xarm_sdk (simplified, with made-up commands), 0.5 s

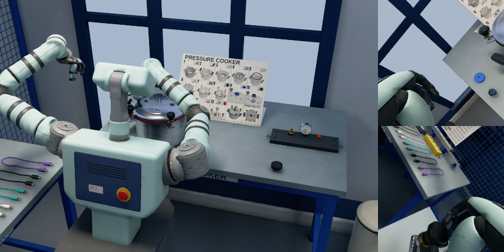R 468 148 1033, 0 0 -100, -34 94 0, 24, tips 13 14 91, 13 64 92, 6 37 62. L 475 380 1141, 0 0 -100, -100 2 0, 28, tips 13 -11 91, 13 -67 92, 6 -37 62. Base. Camera -988 -570 1924, 81 26 -52, 30 -96 -1
right.set_servo_cartesian([467.5, 148.0, 1033.3, 180.0, -0.2, -159.8])
right.set_gripper_position(249)
right.move_thumb(13.0, 14.0, 90.5)
right.move_index(13.3, 64.0, 91.9)
right.move_middle(5.5, 36.5, 62.5)
left.set_servo_cartesian([475.4, 380.2, 1140.9, 179.8, 0.2, -91.2])
left.set_gripper_position(297)
left.move_thumb(13.1, -11.2, 90.8)
left.move_index(13.0, -67.0, 91.7)
left.move_middle(5.6, -36.9, 61.9)
base.move(0.0, 0.0, 0.0)

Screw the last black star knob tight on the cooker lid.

right.set_servo_cartesian([467.3, 148.6, 1033.0, 179.6, 0.0, -138.8])
right.set_gripper_position(49)
right.move_thumb(13.5, 19.2, 89.9)
right.move_index(15.0, 56.5, 90.3)
right.move_middle(5.5, 36.5, 60.5)
left.set_servo_cartesian([475.1, 381.1, 1140.7, 179.9, 0.2, -91.2])
left.move_thumb(13.8, -11.3, 90.8)
left.move_index(12.9, -66.8, 91.7)
left.move_middle(5.6, -36.9, 62.0)
